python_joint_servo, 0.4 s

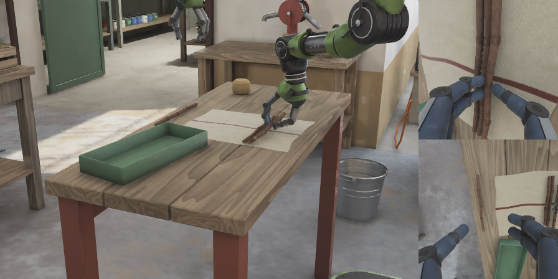R joints -16 36 65 -11 -63 -162, 726 -56 265, 0 0 -100, -100 0 0, 60, tips 0 -39 146, 12 38 147, -12 38 147. L joints -38 -1 80 6 -87 37, 416 3 31, 50 1 -87, -87 0 -50, 10, tips 0 13 144, 12 -14 146, -12 -13 146. Torso joints 799. Base. Camera -87 1468 511, 41 -85 -33, -90 -44 -1
right.servo_j([-0.279, 0.633, 1.134, -0.198, -1.097, -2.833])
right.gripper.move(0.060)
right.move_thumb(0.000, -0.039, 0.146)
right.move_index(0.012, 0.038, 0.147)
right.move_middle(-0.012, 0.038, 0.147)
left.servo_j([-0.657, -0.020, 1.392, 0.104, -1.515, 0.651])
left.gripper.move(0.010)
left.move_thumb(0.000, 0.013, 0.144)
left.move_index(0.012, -0.014, 0.146)
left.move_middle(-0.012, -0.013, 0.146)
torso.move(0.799)
base.move(0.000, 0.000, 0.000)

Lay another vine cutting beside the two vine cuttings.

right.servo_j([-0.279, 0.633, 1.133, -0.197, -1.097, -2.833])
left.servo_j([-0.654, -0.015, 1.377, 0.106, -1.501, 0.644])
left.gripper.move(0.000)
left.move_thumb(0.000, 0.006, 0.141)
left.move_index(0.012, -0.008, 0.143)
left.move_middle(-0.012, -0.007, 0.144)
